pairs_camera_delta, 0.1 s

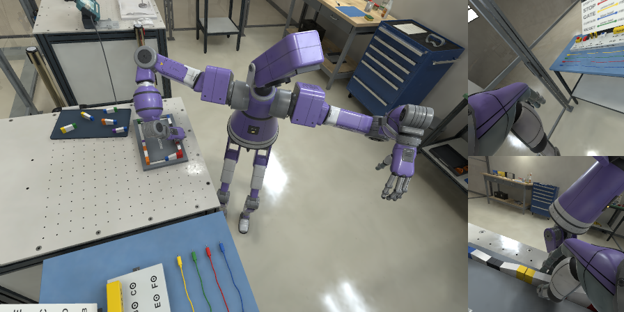R -297 -88 1284, -22 33 92, 92 -23 31, 18, tips 15 31 124, 24 63 125, 6 63 125, -10 42 57. L 491 83 831, -11 65 75, 17 -73 66, 96, tips 15 12 123, 21 -106 124, 4 -106 125, -13 -107 122. Base. Camera 978, 11 -65 -75

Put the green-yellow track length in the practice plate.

R: position x=+0 y=-3 z=-3 grip=+2 thumb thumb_x=+0 thumb_y=-3 thumb_z=+0 index index_x=+0 index_y=+2 index_z=+0 middle middle_x=+0 middle_y=+3 middle_z=+0 ring ring_x=+0 ring_y=+0 ring_z=+0 | base forward=+0 left=+0 turn_left=+0.0
